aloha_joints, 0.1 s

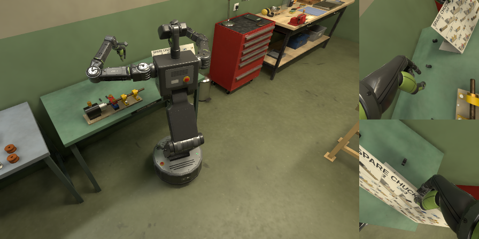R joints 89 25 -70 68 77 -99 30, 561 -146 1091, -46 -8 -88, 87 16 -47, 0, tips 16 39 123, 20 52 125, 5 51 126, -12 50 121, -27 49 109. L joints 104 85 -78 120 99 -74 7, 398 321 1156, 0 0 -100, -87 49 0, 13, tips 15 -27 124, 15 -67 125, 6 -43 74, -10 -40 66, -21 -39 59. Torso joints 468. Base. Camera -1180 378 1980, 67 -23 -71, -32 -95 0
[1.809, 1.490, -1.365, 2.091, 1.736, -1.296, 0.128, 0.14, 0.015, -0.027, 0.124, 0.015, -0.067, 0.125, 0.006, -0.043, 0.074, -0.010, -0.040, 0.066, -0.021, -0.039, 0.059, 1.551, 0.428, -1.220, 1.180, 1.336, -1.737, 0.529, 0.00, 0.016, 0.039, 0.123, 0.020, 0.052, 0.125, 0.005, 0.051, 0.126, -0.012, 0.050, 0.121, -0.027, 0.049, 0.109, 0.468, 0.000, 0.000, 0.000]

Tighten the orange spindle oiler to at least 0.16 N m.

[1.809, 1.490, -1.365, 2.091, 1.737, -1.297, 0.128, 0.14, 0.015, -0.027, 0.124, 0.015, -0.067, 0.126, 0.006, -0.043, 0.074, -0.010, -0.041, 0.065, -0.021, -0.039, 0.059, 1.547, 0.379, -1.217, 1.215, 1.332, -1.750, 0.598, 0.00, 0.018, 0.066, 0.110, 0.020, 0.036, 0.118, 0.005, 0.042, 0.121, -0.012, 0.049, 0.120, -0.026, 0.048, 0.109, 0.468, 0.000, 0.000, 0.000]
